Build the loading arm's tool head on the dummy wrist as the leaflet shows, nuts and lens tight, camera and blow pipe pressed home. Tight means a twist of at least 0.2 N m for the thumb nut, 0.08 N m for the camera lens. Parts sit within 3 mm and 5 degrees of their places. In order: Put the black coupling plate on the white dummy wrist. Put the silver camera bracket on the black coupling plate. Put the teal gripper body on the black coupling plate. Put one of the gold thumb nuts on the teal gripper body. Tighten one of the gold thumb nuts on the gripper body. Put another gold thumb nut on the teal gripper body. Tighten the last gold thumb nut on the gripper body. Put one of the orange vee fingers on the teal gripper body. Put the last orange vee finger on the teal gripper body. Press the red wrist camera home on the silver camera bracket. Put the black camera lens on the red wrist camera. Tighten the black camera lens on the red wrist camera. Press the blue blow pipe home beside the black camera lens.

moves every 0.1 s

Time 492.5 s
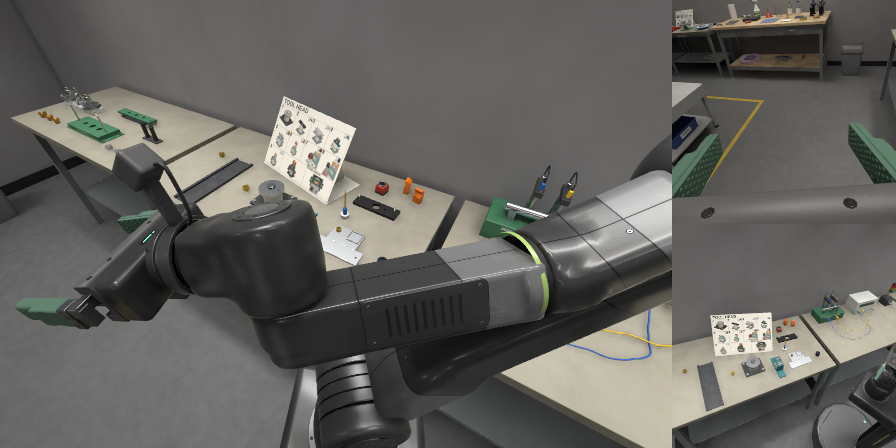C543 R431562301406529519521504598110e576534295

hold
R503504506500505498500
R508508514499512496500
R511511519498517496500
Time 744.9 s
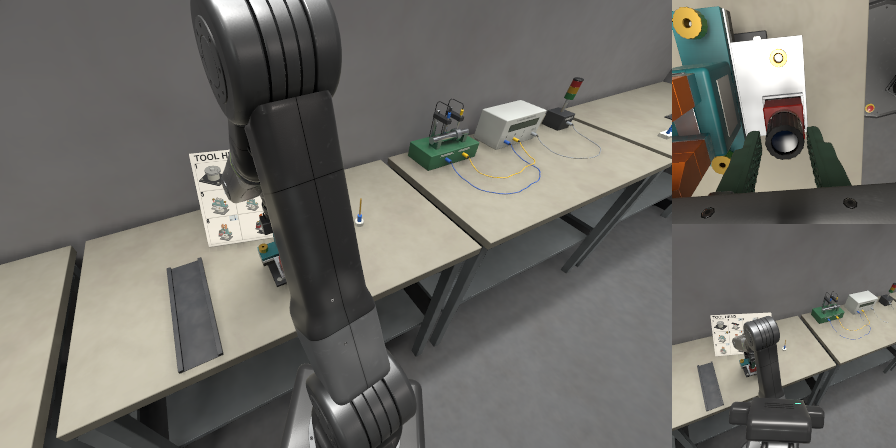C543 R466646380501600500553499415038e484517321

R501500499500444500500
R501500499500444500500
R501500499500444500500
R501499499500444500500
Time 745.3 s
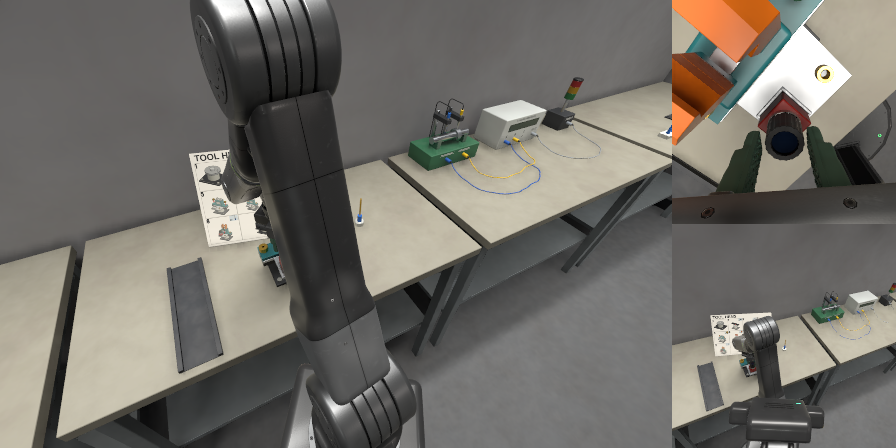C543 R466646379501600500598499481038e484517321

R501499499500444500500
R501499499500456501500
R501500499500478501500
hold
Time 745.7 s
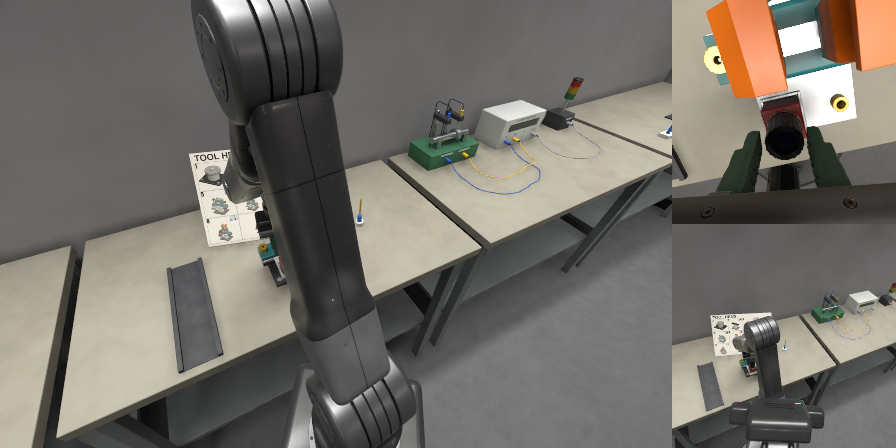C543 R466646379500600500595500532038e485517321

hold
R501499499500500500496
hold
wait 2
R500500500501500500496
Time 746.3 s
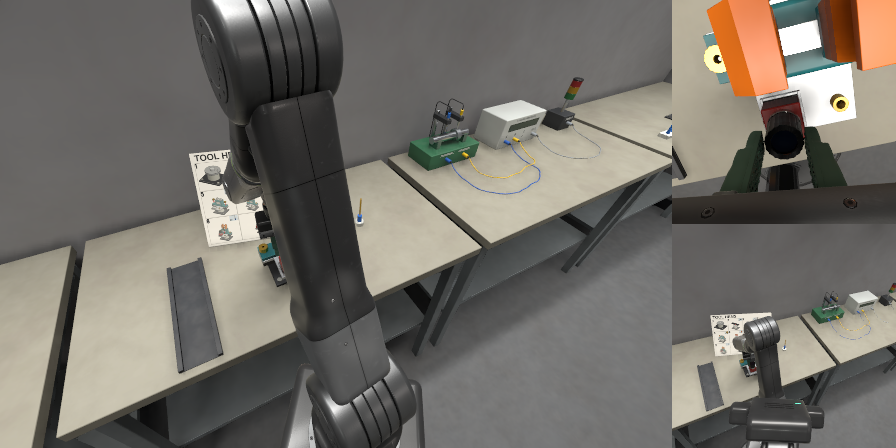C543 R467646379500600500595500532034e485517321

hold
R500500500500500500496
hold
R500500500500512500500
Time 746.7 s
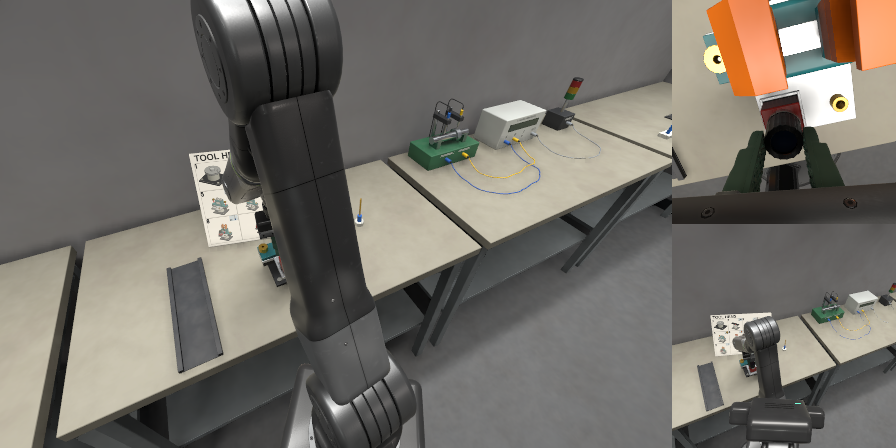C543 R466646379500600500595500532032e485517321

R500500500500533500500
R500500500500549500500
R500500500500554500500
R500500500500554500500
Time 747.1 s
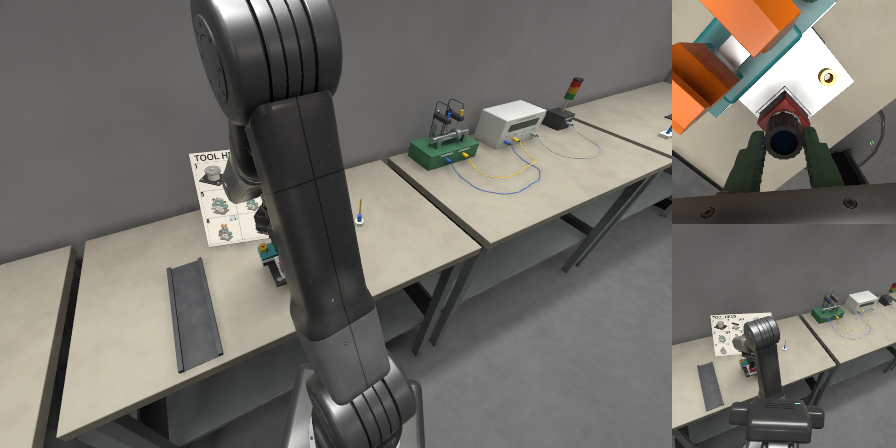C543 R466646379500600500596500471032e484517321

R500500500500554500500
R500500500500554500500
R500500500500554500500
R500500500500554500500
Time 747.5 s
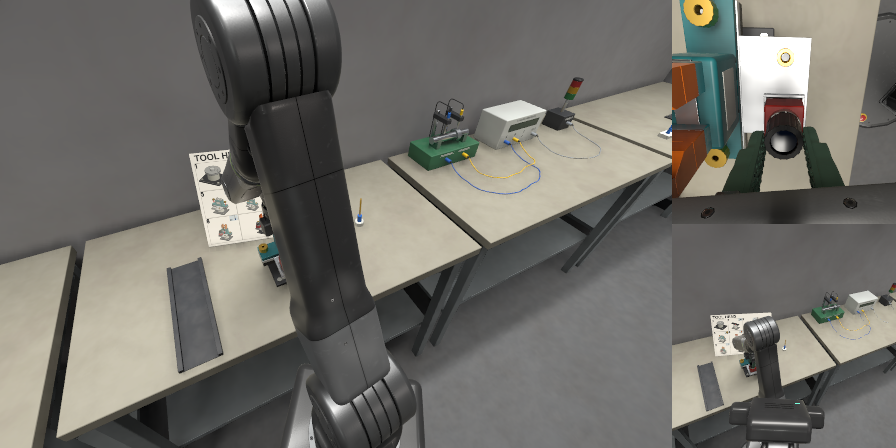C543 R466646379501600500546499411032e484517321

R501500500500555500500
R501500500500555500500
R501500500500554500500
R501500500500554500500
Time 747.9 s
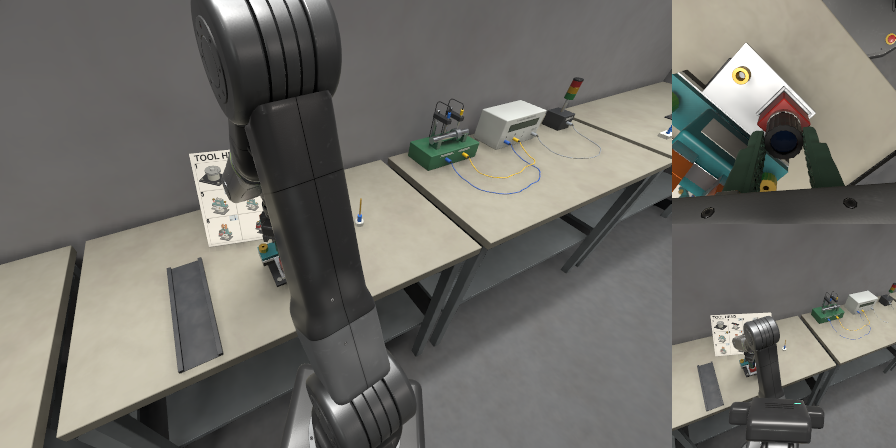C543 R466646380500600499468500405032e484518322

R501500500500554500500
R501500500500554500500
R501500500500554500500
R501500500501554500500
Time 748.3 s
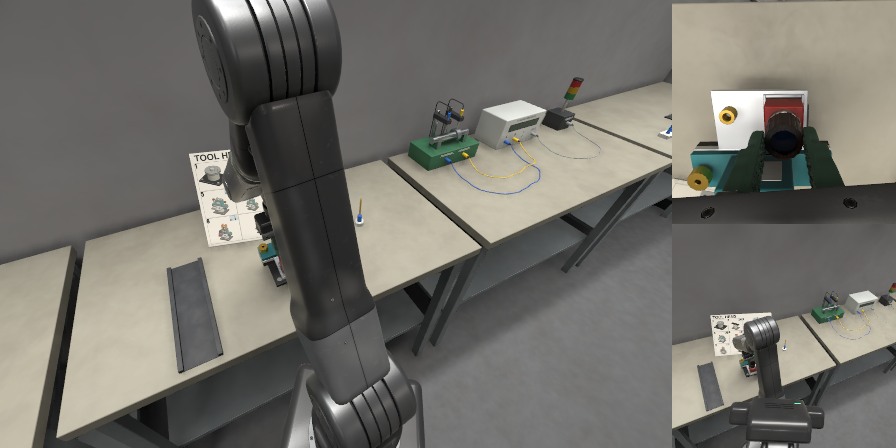C543 R466646380500600499410500457032e484518322

R501500500501554500500
R501500499500554501500
R501500499500555501500
R501500499500555500500
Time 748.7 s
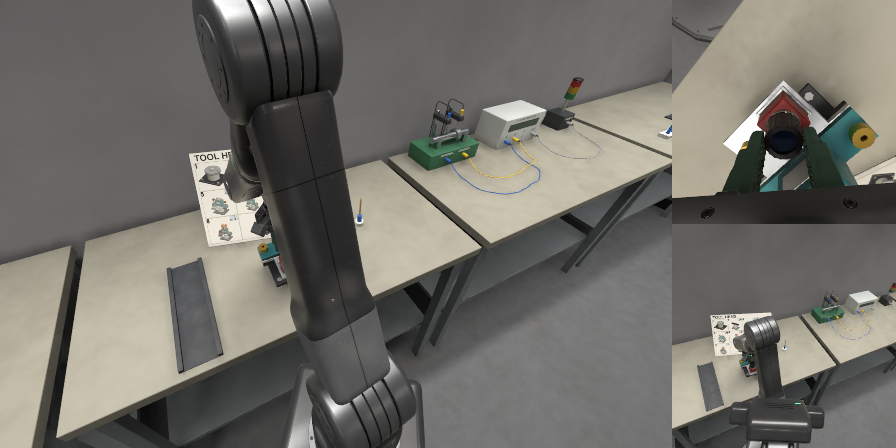C543 R467646380500600500407500536032e485517321

R501500499500554500500
R501500499500554501500
R501500499500554501500
R501500499500555500500
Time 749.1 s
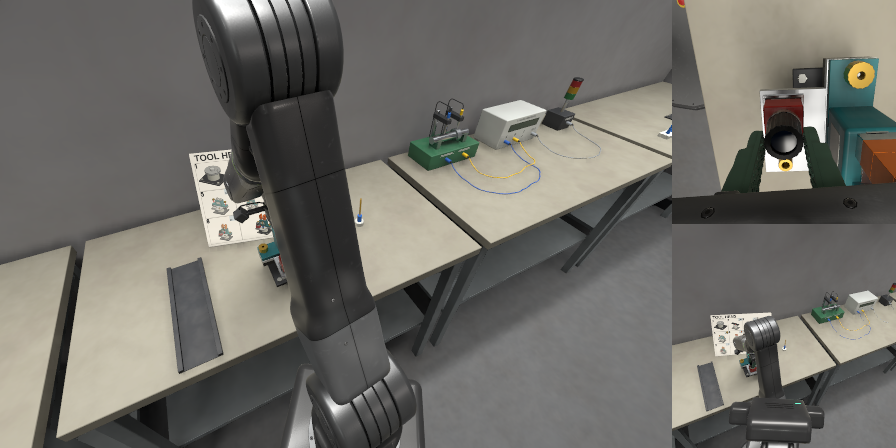C543 R467646380499600500459500591033e485517321

R501499499500556500500
R500499499501555500500
R500499499501554500500
R501500499500543500500
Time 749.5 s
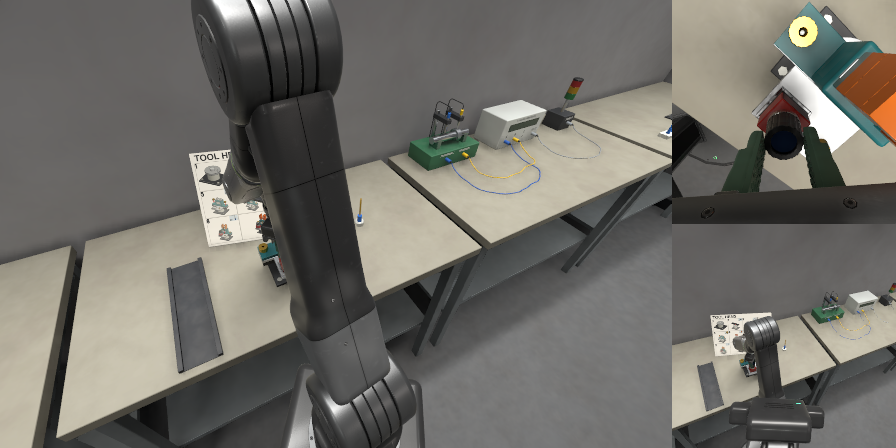C543 R467646379500600500538500593033e485517321

R501500499500522500500
hold
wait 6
R501500499500501500510
R501500499500501500509
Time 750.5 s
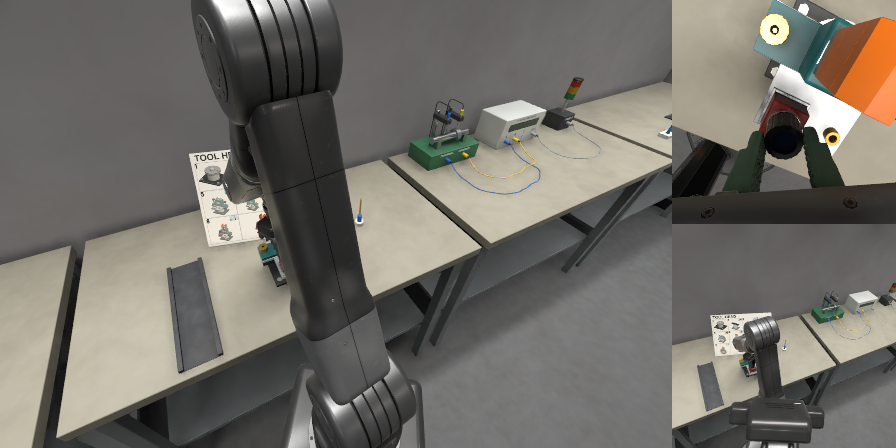C543 R467646379500600500555500584032e485517321

hold
hold
R501500500
hold
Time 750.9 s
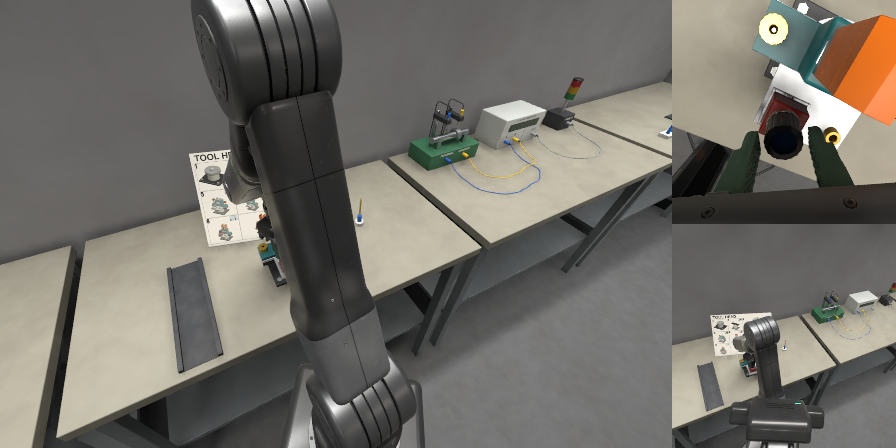C543 R467646379500600500555500583041e485517321

R502491501501500501500
R503474502502502503500
R512469510505505507497
R524478523508507510500
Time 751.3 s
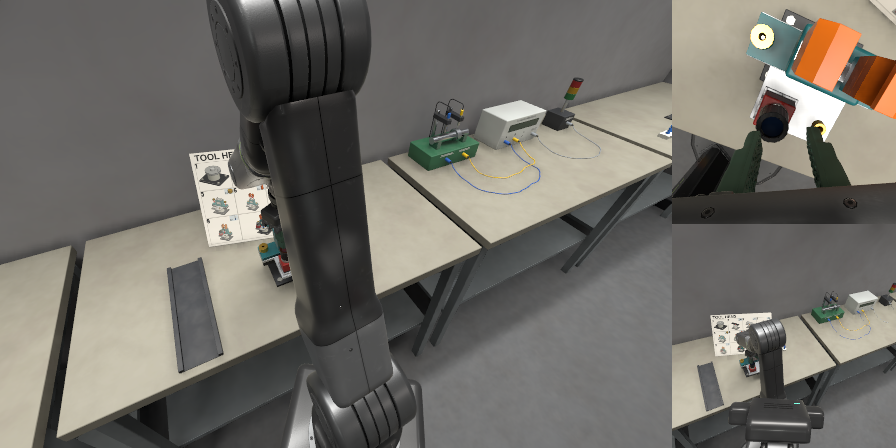C543 R470637383493600505559500581038e490515316

R533490533509509512500
R536496537510510512500
R537498537511510512500
R537498537512509511500
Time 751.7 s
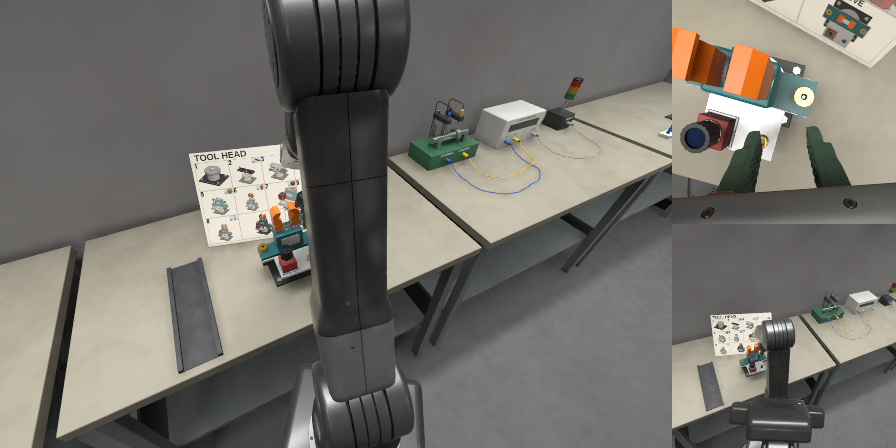C543 R485635399477595522570500571038e498514318

R537498537512509511500
R537498537512510511500
R537502537513510510500
R537507536513510509500
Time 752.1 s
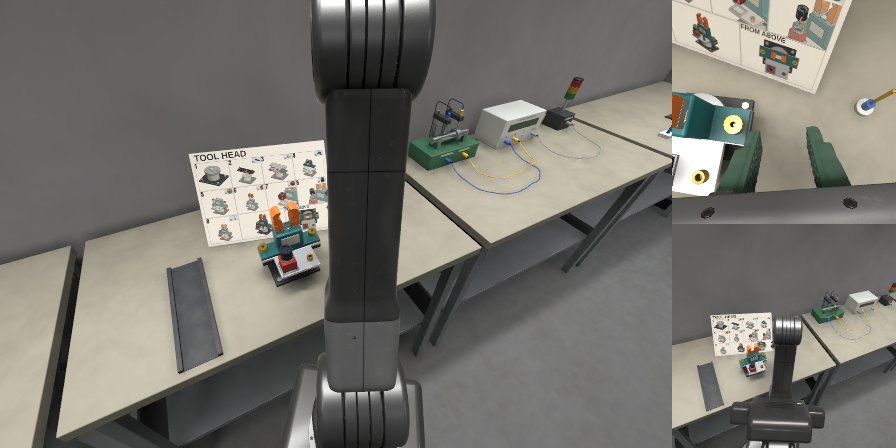C543 R500636415468585542579500561038e506517326

R534514533513509509500
R530519529513509508500
R525523524512508507500
R520525519511507506500
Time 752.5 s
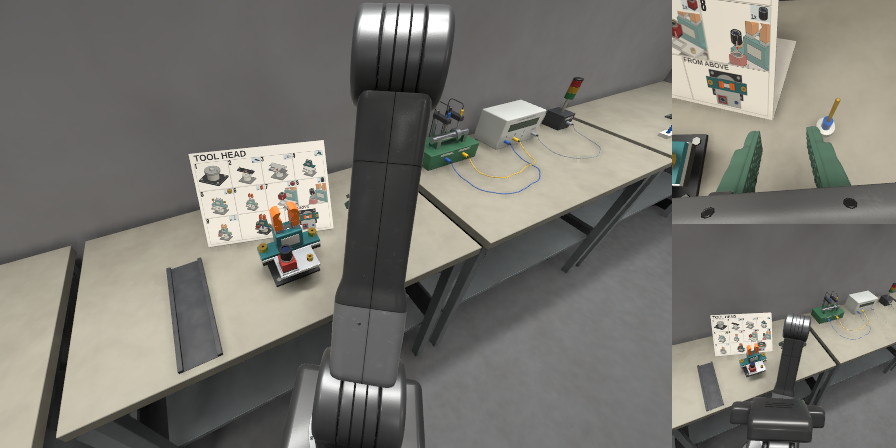C543 R512645427465572560586500550038e515523339

R516526516511507506500
R514526514510507506500
R514527514510506505500
R513527515511506505500
